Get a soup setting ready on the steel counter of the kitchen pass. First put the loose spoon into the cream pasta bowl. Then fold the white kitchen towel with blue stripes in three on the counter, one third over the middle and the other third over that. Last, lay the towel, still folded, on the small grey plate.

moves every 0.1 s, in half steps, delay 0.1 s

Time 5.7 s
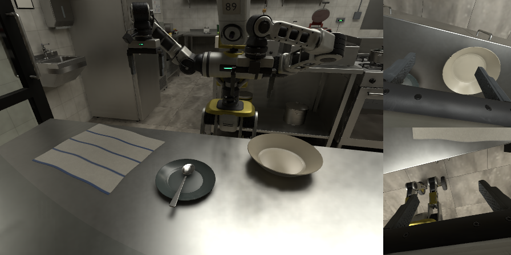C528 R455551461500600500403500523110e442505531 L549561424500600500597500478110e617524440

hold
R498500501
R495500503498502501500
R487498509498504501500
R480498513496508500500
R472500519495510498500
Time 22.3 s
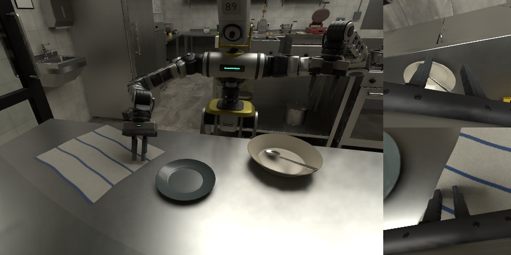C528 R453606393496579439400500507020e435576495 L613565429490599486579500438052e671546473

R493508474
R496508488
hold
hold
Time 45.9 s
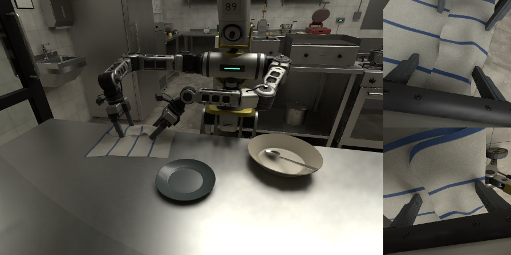C528 R430607446520598493512505599098e423551521 L457606442431572495498505600099e567570444

R497500490 L501498477
R500482496 L499482494
R498458496498500501485 L501458497499500498485
R494442489 L512442489
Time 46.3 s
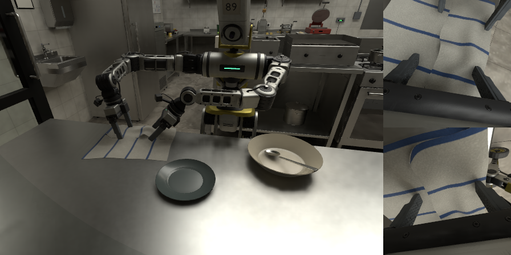C528 R429606443520598493512505599098e424551519 L457605439431572495498505600098e567569444

R489444479500500500481 L526444475498500501477
R487458475 L529458469
R488472477 L526472475500500500500
R491486487 L515486485
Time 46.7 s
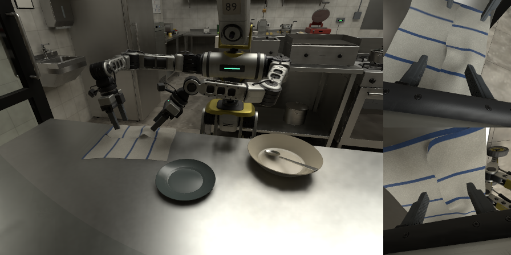C528 R427595440520598493512505599070e425548515 L462594434431572494498506600069e571564441

hold
hold
hold
hold
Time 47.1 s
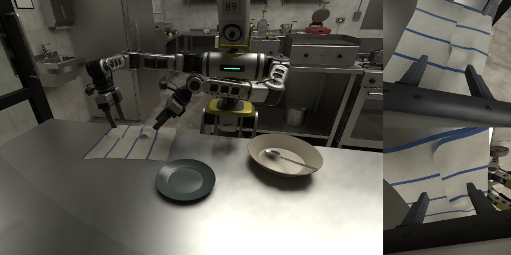C528 R426593438520598493512505599070e425547513 L463592432431572495498506600069e573563440

R495502487500498509497 L507502487502498499500
R487502471501494520496 L516504474503496501496
R485500458502492530500 L522506459503496501500
R482500453502492535497 L523506457503496501497
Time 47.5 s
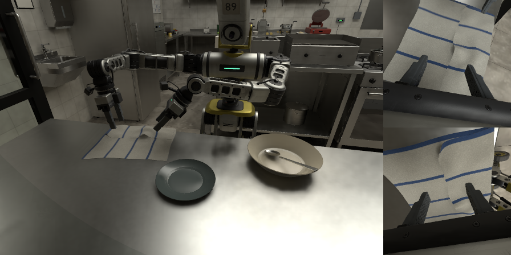C528 R425593435513599493510505599066e426546510 L465592430431572494497505600066e574564439

R480500452502490535500e524480451 L524504456503494501500
R480502452502490535497 L526506455503494501500
R480502452502490535500 L525506453503496501500
R480502452502490535500 L523504454504496503495
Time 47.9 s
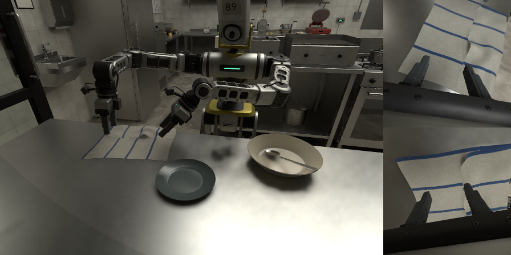C528 R421593425488599496502505600060e431542499 L470593420431572493493503600063e578565438

R480502452502490535500 L523504454505494502500
R481500451502490535495 L524506456504494500500
R481502451502490535500 L526506455503494501500
R480502454502492535500 L524506456503494501496
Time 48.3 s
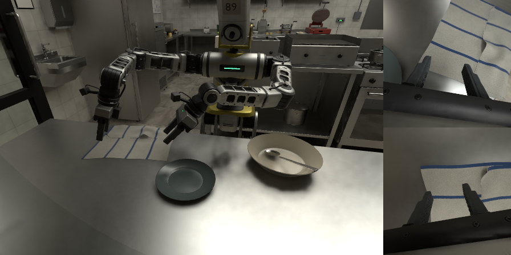C528 R416594414464593496493501600055e438541489 L475594410430571493489499599058e581566437

R484500461501492529500 L519504463503496501500
R489500470501494520500 L513504473
R494500485501496511500 L509502486500498500500
hold
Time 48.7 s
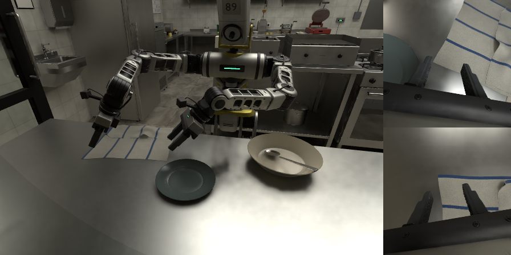C528 R413594406446584495488498599055e445542480 L479595403430571492487498599054e583567436

hold
hold
R478522498 L474516498
R460542496 L453532495
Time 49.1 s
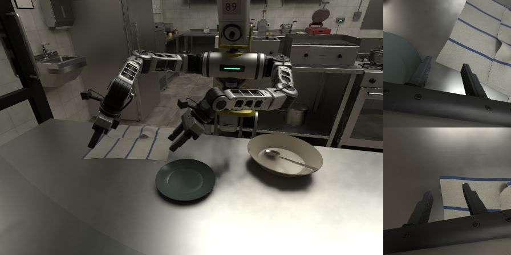C528 R413594405444583495487497599055e445543480 L480595402430571492486498599054e583567436

R456552498 L446542496
R467546497 L459540494501498502500
R483542498 L478538498
R493538499 L493536499
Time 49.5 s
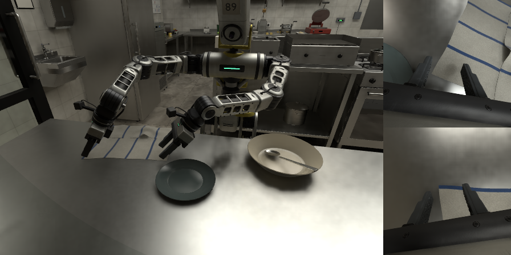C528 R405603405445583495487497599055e446548478 L470603401430571492486497599054e571568441

R498522501 L499522498
hold
hold
R498512505502500499488 L498512505501500497490
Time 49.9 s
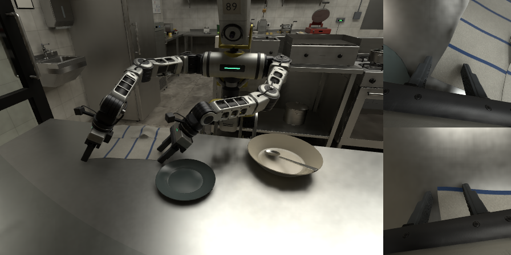C528 R404607405444583495487498599055e446551478 L469606401429570491485497599054e570570443

R497514511502500499477 L498514510501500497479
R497514515 L497514515
R496514513499500498490 L498514510501500497490
R497514515 L498514513
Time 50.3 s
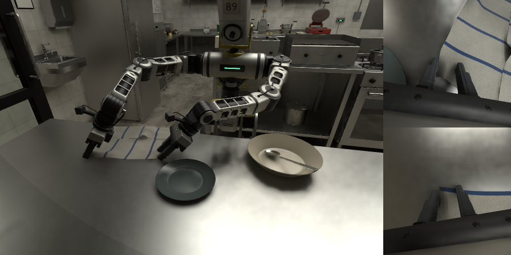C528 R404607406444582495487498599032e444550479 L469606403429570491485497599033e571571442

R497516515501500497490 L498514513501500497490
R495516516 L498514514501500497490
R496516513502500499494 L499514512501500497494
R495516516504500498494 L499514512501500497494
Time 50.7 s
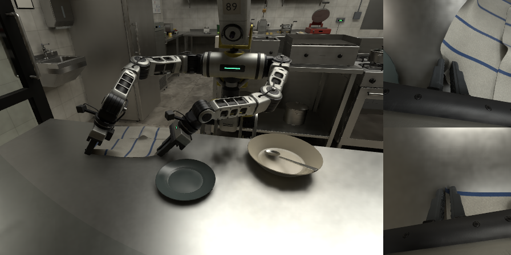C528 R404607409444582494487499599011e441549483 L468606405429569491485497599012e572571442

R495516516 L499514512
hold
L500514504
hold
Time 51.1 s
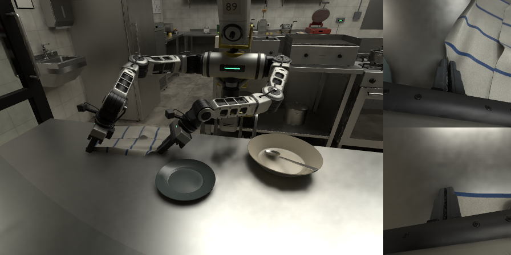C528 R403607411444582494486498599003e440549485 L468606407428569491485498599004e573572441

hold
hold
R499492507499500498500 L499492503500502496500
R500470513 L497468504
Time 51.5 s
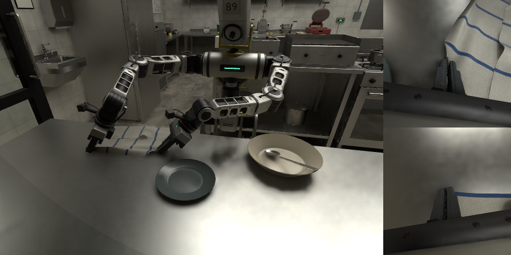C528 R403607411444583494486498599003e440549485 L468606408428569491485498599004e573572441

R501448515497502499500 L496446509496500497495
R506440520497502499500 L501440515
R504446525 L502448521
R502458526 L501458524
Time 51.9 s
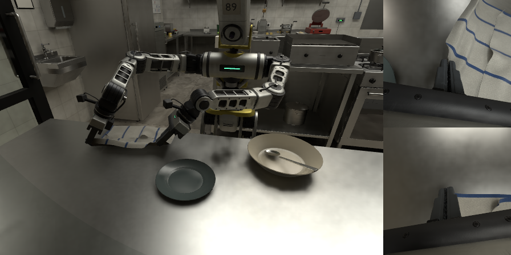C528 R404598414444583493487500599003e437544490 L468597409430570490485499599002e574566440

R501476515 L502476517
hold
R500502500500500500500
hold
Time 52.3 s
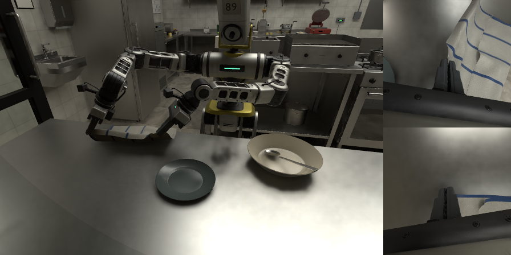C528 R404592418445583493487500599003e435541494 L468591413430571490485499599002e575563439

hold
hold
hold
R499498519488500502500e479496538 L501500520487500498500
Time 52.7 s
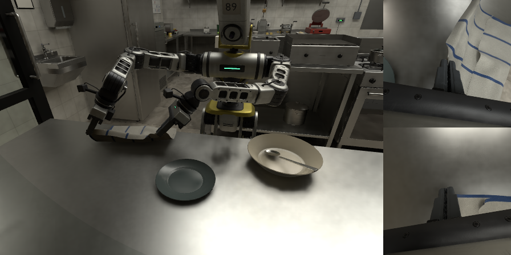C528 R404592418445583493487500599003e435541494 L468592413430571490485499599002e575563439

R502498539476500501500e460496575 L502498539475500495500e513492491
R503500553469500500500 L503496553469498493500e511490494
R503504550467500501500 L504502552469498493500e507486496
R503512550467500501500 L503510550469498492500
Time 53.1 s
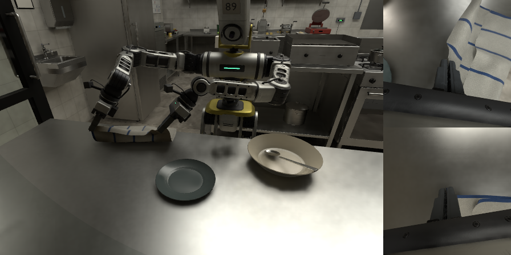C528 R405592425444580480487515598003e428541507 L469591420432570479485514598002e577562438

R504516552467500501500 L503516550467498492500
R503524550468500503500 L503524553468498494500
R503528548468500503500 L503530550469498493500
R504528547471500501500 L504530547474496493500
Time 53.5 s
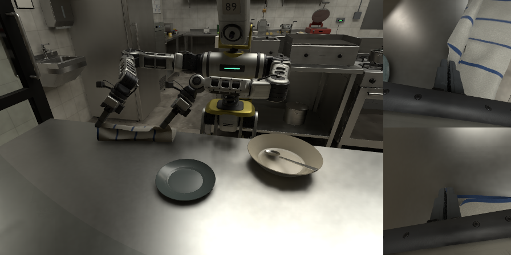C528 R405595435442572461486538591003e423549527 L469595431436566462485538591002e576560438

R503526546478500500500 L503526546479496495500
R503522541482500500500 L502522542482496496500
R503520537485500501513 L501520538483498498513
R502512521489500501500 L501512524
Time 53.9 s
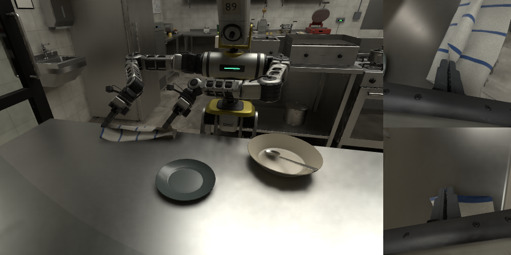C528 R406600445441563449486554583003e423556543 L470600440439561449484553583002e570561441

hold
R500500500
R500500504 L499500503
R500498522 L501498520
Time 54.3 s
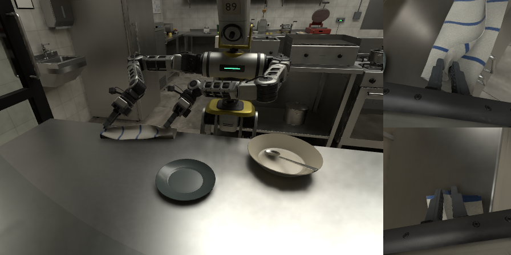C528 R407602448441560446485558580016e424558547 L470602443439559446484557581015e569562442

R501496538500500500506 L504496538500500500506
R503490548504500500500 L504490547503500501500
R503480546511500499515 L503480546509500500515
R509468534520498499500 L508466537519502501500
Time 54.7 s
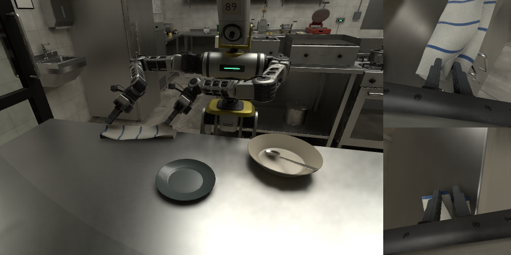C528 R407601455441561447485557581022e426560555 L471601450439559447484556581021e567561443

R516460521529494496500 L514458527526504502500
R524466503532488492500 L516468510530504500500
R528480490533484490503 L518482500529504499503
R529490483533484490500 L520488494528502497500
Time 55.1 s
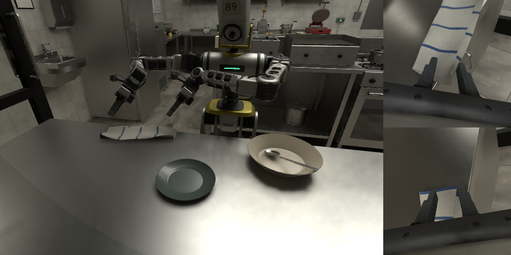C528 R410593460446571456483542589037e426560554 L474593456438567459485541590036e570560441

R532492479531482491500 L520490492528502497500
R534490478530482489500 L522490491528502497500
R534490478530482489503 L524492490528502497503
R533492476530482489500 L524492490527504495500
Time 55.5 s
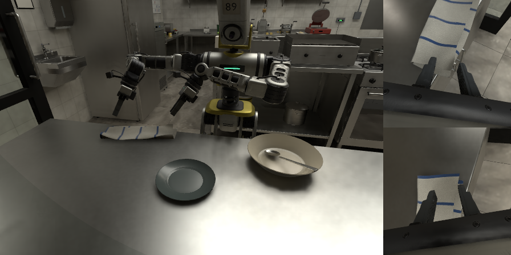C528 R417591456457584468473522594040e423554542 L478591455439575475488522597039e576561438

R531492477530484489500e501464436 L522492491527504495500
R527494482527486491500e503468444 L519492493523502497500
R520494487520488494500e504478460 L515494494517502498500
R511498494512494496500e502490478 L507496496509502500500
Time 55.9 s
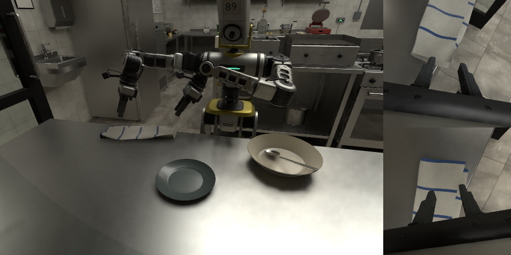C528 R424589451467593483463504593043e423548530 L483589452441580491490504599042e582563436

Re502492495
hold
R500500500
R504500498498498501503 L504498500500498500503
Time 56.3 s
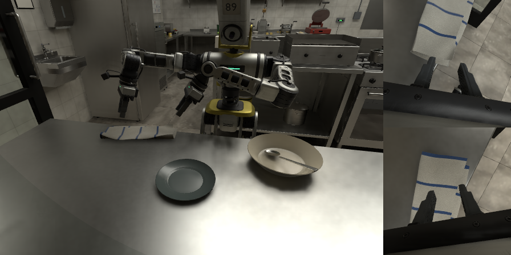C528 R425589450469594487460500592043e423546527 L484589452441580495491500600042e583564436

R515500494498490501500 L528496497501496497500
R528500490498480501500 L554492492502494495500
R542500485499470503500 L576488490502494495500
R548500484497466504505 L587486489501492493500
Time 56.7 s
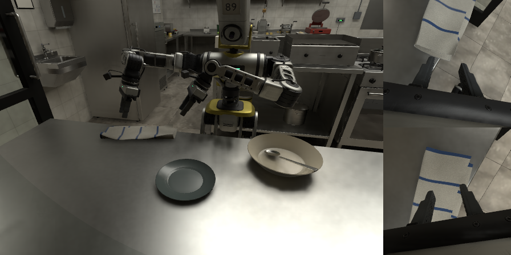C528 R428589449469594483453500588046e423546526 L490588451442582494488499599045e588563435

R552500482496466502500 L591484489501492493500
R552500482496464502500 L593486488501492493500
R552500482497464504500 L593486488501492493500
R552500487497464504505 L593484488501492493503
